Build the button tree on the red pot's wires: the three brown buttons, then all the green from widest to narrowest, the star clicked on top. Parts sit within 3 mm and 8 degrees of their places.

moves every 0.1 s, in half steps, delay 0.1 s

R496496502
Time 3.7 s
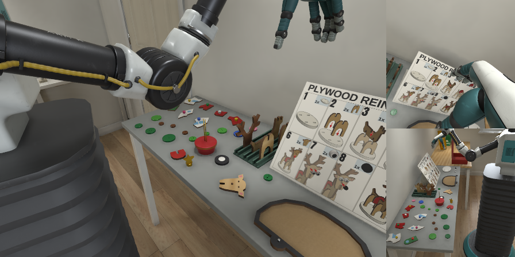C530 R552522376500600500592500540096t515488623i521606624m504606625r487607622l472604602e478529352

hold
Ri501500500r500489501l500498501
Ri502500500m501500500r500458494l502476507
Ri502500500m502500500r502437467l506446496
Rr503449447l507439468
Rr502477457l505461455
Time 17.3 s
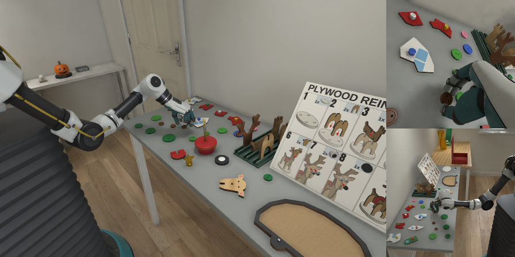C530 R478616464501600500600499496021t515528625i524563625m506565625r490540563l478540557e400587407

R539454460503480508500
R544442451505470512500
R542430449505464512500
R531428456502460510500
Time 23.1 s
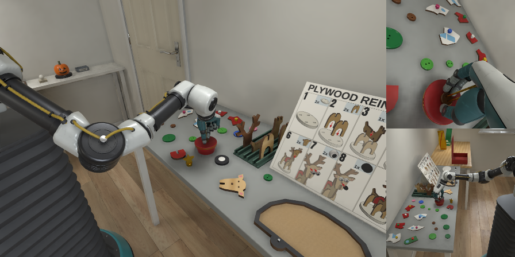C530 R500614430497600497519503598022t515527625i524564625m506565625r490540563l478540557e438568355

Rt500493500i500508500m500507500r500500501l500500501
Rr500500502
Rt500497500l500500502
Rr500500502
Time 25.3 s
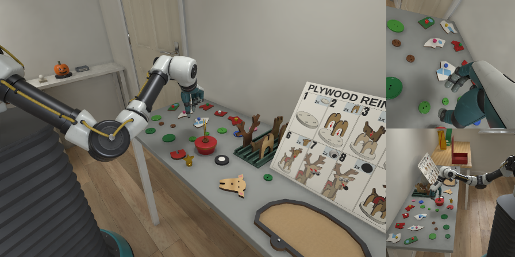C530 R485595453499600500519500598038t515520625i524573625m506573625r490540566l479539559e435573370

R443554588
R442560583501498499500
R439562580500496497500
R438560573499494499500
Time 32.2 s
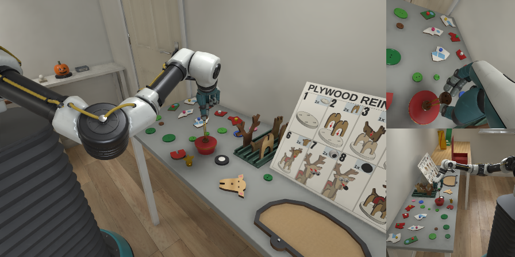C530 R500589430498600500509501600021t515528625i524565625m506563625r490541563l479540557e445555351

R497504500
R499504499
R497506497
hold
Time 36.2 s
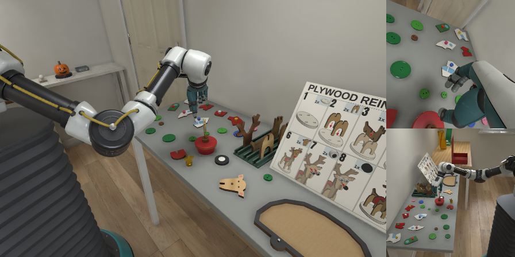C530 R489591443499600498491502600037t515521625i524573625m506573625r490540566l479539560e442564364

R433518593499460499500
R436522590500460497500
R440524586500462497500
R444532578500460500500
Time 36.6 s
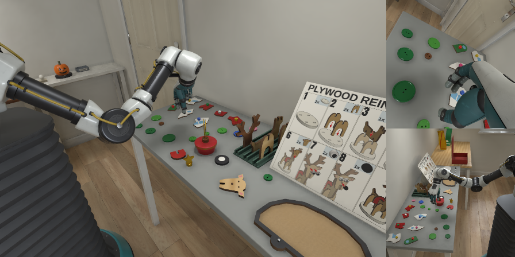C530 R477595461500600497465502594037t515521625i524573625m506573625r490540566l479539560e435571387

R445534574500460500500
R444536568500460500500
R443536564501460499500
R440532559501460499500
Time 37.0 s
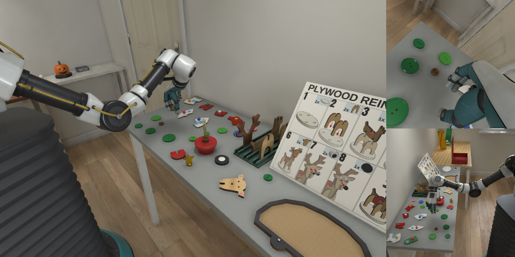C530 R466603475500600497441502581037t515521625i524573625m506573625r490540566l479539560e427571405

R438530555503462500500
R436528550501462501500
R442530544501462501500
R452534532501464501500
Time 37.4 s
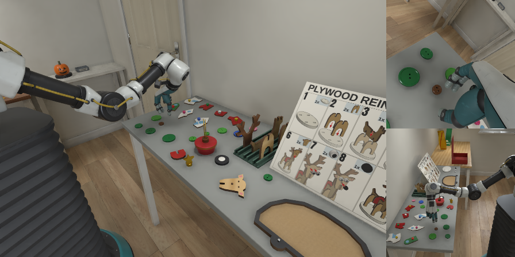C530 R455609486500600498422501563037t515521625i524573625m506573625r490540566l479539560e421568418

R466538520503470500500
R478536510503476500500
R489530503501484499500
R494516500501490499500
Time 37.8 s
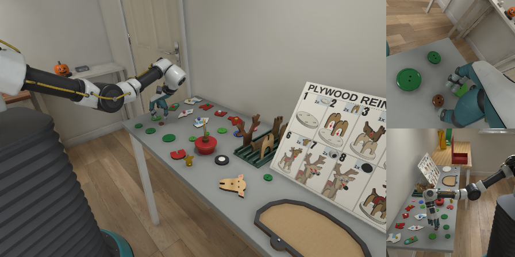C530 R449617490500600500411500547037t515521625i524573625m506573625r490540566l479539560e418563425

hold
hold
R497496497
hold
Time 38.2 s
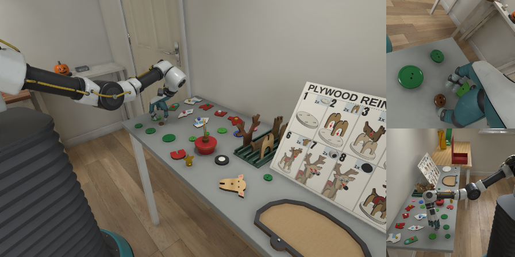C530 R449619490500600500410500544037t515521625i524573625m506573625r490540566l479539560e418562427

hold
R499506499500500503500
R499516499
R499520499
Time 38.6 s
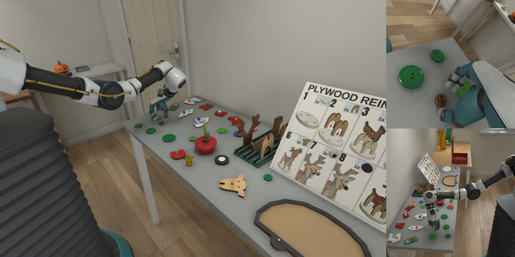C530 R449620490499600500410499544037t515521625i524573625m506573625r490540566l479539560e418562427

R497518497
R496514499
R496512499
hold
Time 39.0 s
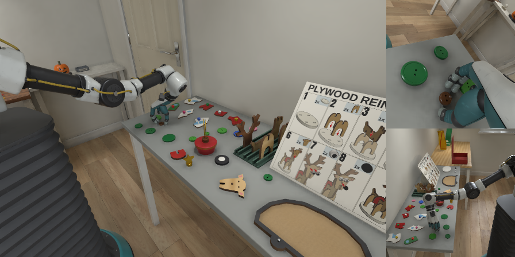C530 R449624490499600500410499544037t515521625i524573625m506573625r490540566l479539560e419560428

Rt499506500i500495500m500495500
hold
Rt499506500i500495500m500495500
Rt499508499i500495500m500495500
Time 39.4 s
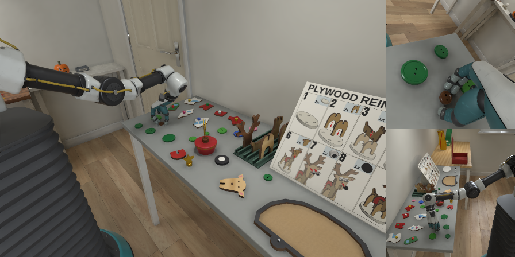C530 R449624490500600500410500544031t516522625i524569625m506569625r490540566l479539560e419559428

Ri500495500m500495500
Rt500506499i500499500m500499500r500500499l500500499
Rt500505499i500499500m500499500r500501498l500500498
R494502497
Rm500499499
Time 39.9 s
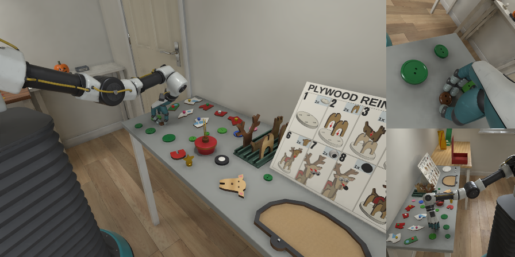C530 R449624490500600500410500544023t515527625i524565626m506565626r490540565l479539558e419559428

Rt500504499r500500499l500500499
hold
hold
hold
hold
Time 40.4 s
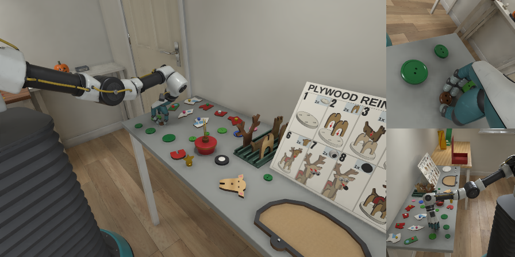C530 R449624490499600500410499544022t515528624i524565626m506564625r490540563l479539557e419558428

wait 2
R494500497
R494496497
R494488497
R494478497
R496468499
R497460497
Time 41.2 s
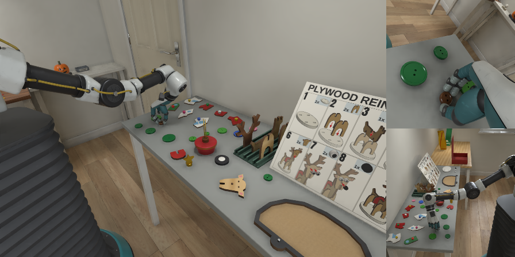C530 R449623490499600500410499544021t515528624i524565626m506565625r490540563l479539557e418560428

R499460499
R497472497
hold
hold
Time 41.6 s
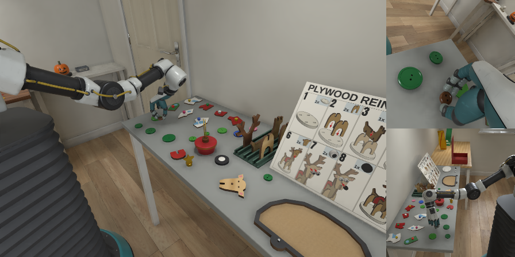C530 R449616490499600500410499544021t515528624i524565626m506565625r490540563l479539557e418562426

hold
R507490495500506500500
R519486488500514500500
R538478478500524500500
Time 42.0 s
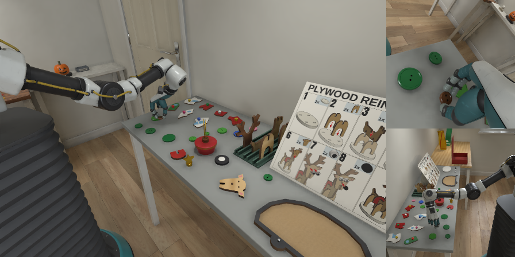C530 R450616490499600500411499546021t515528624i524565626m506565625r490540563l479539557e418562426

R551474470499532499500
R557464463499536499500
R560458457499540499500
R558452450499540499500
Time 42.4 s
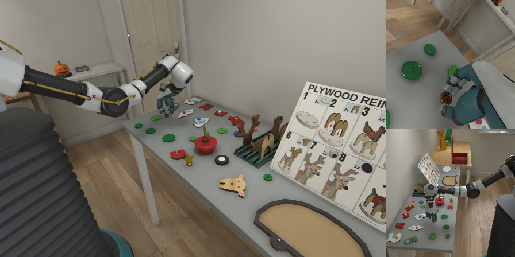C530 R460611484499600500423500564021t515528624i524565626m506565625r490540563l479539557e423565419

R554448449499540499500
R549440445500540500500
R545436441501542499500
R537436434500542500500
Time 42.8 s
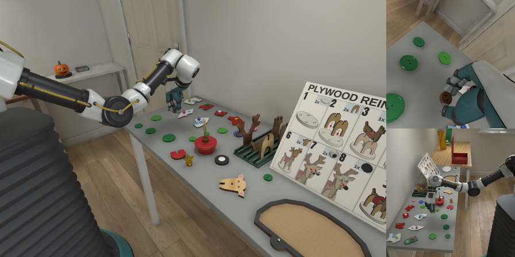C530 R471601474500600499443500582021t515528624i524565626m506565625r490540563l479539557e429569407

R533438430500540500500
R534448423500540503500
R538460416502540504500
R547478408500540506500
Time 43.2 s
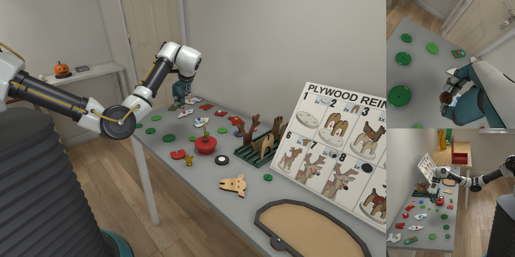C530 R478590460499600500467500595021t515529624i524565626m506565625r490540563l479539557e435570390

R555486405500540506500
R563494406500540506500
R567494407502538504500
R563492417503532503500
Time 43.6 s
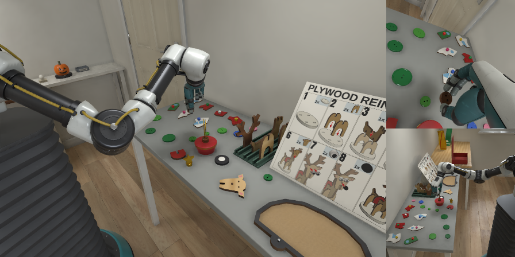C530 R490588442496600501494499600021t515529624i524565626m506565625r490540563l479539557e442564365

R553488432503526500500
R534496456501518499500
R518506476501512499500
R505510491
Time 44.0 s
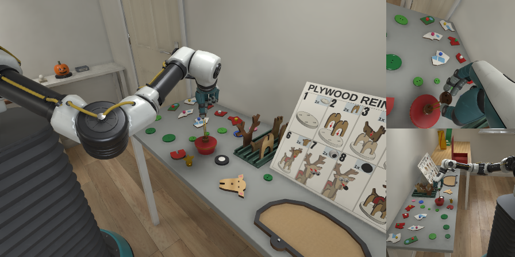C530 R499588430496600503510497599021t515529624i524565626m506565625r490540563l479539557e445553350

hold
hold
hold
R497498500500498497500
R497498503500496497500
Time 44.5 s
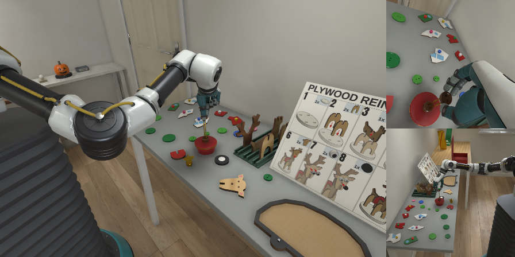C530 R500589429496600503511497599021t515529624i524565626m506565625r490540563l479539557e445553348

R496502502
R497502500
R499506499
R497504500
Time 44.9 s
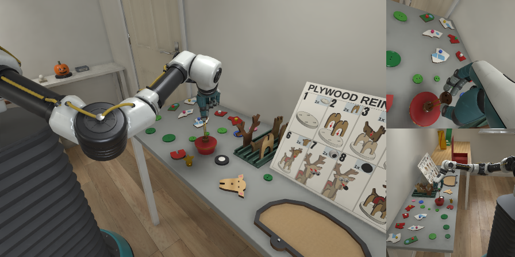C530 R500590430497600503509497600021t515529624i524565626m506565625r490540563l479539557e445553348

hold
R497498500
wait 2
R497516500
R497540500
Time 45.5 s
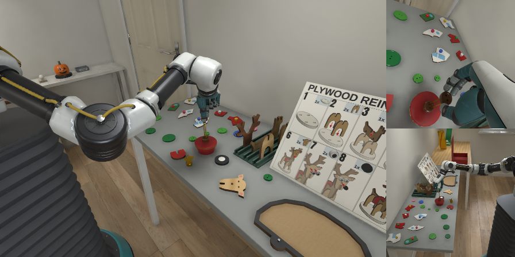C530 R500591430497600503510497600021t515529624i524565626m506565625r490540563l479539557e445554349

R497568500
R497580500
R496574499
R496554499t500502500m500499500
